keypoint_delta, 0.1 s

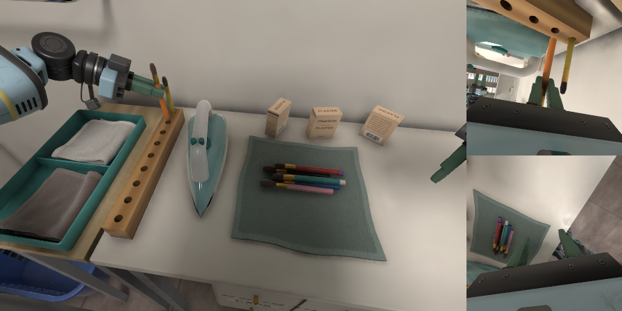R 327 271 172, 0 100 0, 49 0 -87, 56. L -184 314 491, 87 47 15, -17 -2 99, 11. Base. Head 9 49. Camera 1282, 0 75 66, 100 0 0

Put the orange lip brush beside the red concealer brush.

R500500500 L513466496499503494494507503 E501500
